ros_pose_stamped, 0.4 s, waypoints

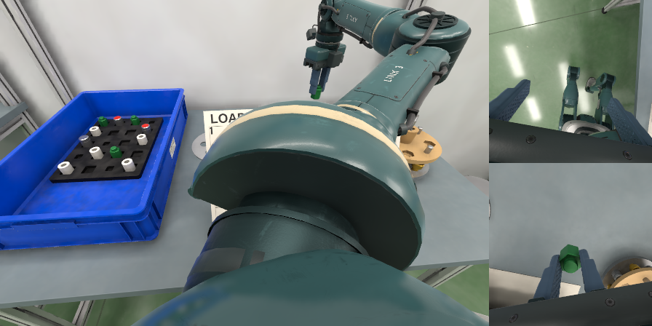R 40 -771 198, 0 -2 -100, -64 -77 1, 26. L 352 220 408, 0 0 -100, 0 -100 0, 110. Base. Head -72 42. Camera 54 -80 475, 23 -71 -67, -95 -31 0
right_pose: {position: {x: 0.0404, y: -0.7709, z: 0.1984}, orientation: {x: 0.940, y: -0.341, z: 0.003, w: 0.008}}
right_gripper: {position: 0.0259}
left_pose: {position: {x: 0.3519, y: 0.2200, z: 0.4077}, orientation: {x: -1.000, y: 0.000, z: 0.000, w: 0.001}}
left_gripper: {position: 0.1100}
base: {forward: 0.0000, left: 0.0000, turn_left: 0.000}
head: {pan: -1.257, tilt: 0.733}

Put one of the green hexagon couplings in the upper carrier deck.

right_pose: {position: {x: 0.0410, y: -0.7702, z: 0.1982}, orientation: {x: 0.940, y: -0.341, z: 0.002, w: 0.009}}
right_gripper: {position: 0.0000}
left_pose: {position: {x: 0.3530, y: 0.2207, z: 0.4072}, orientation: {x: -1.000, y: 0.000, z: 0.001, w: 0.000}}
base: {forward: -0.0464, left: -0.0072, turn_left: -0.062}
head: {pan: -1.255, tilt: 0.733}
